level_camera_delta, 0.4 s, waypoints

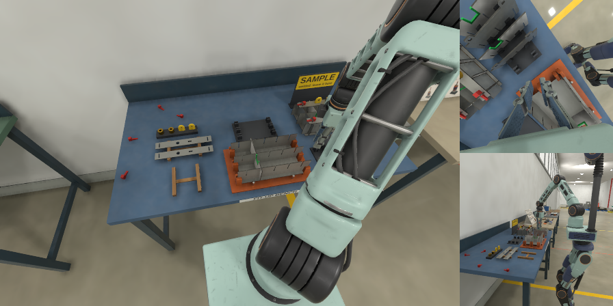R 349 594 494, 0 100 0, -24 -1 -97, 20. Base. Camera 729, 0 81 59, 100 0 0

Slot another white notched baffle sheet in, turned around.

R595504507500587499500 B500500500
